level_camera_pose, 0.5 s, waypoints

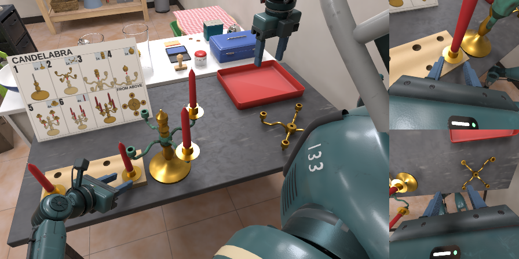R 196 338 607, 0 100 0, 91 0 41, 60. L -227 579 374, 37 57 73, 89 0 -45, 46. Base. Camera 635, -2 71 70, 100 3 0
R549584402500600500591500541060 L443645344537557573589500455046 B500500500

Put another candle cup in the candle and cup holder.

L456633329530558576593500464046
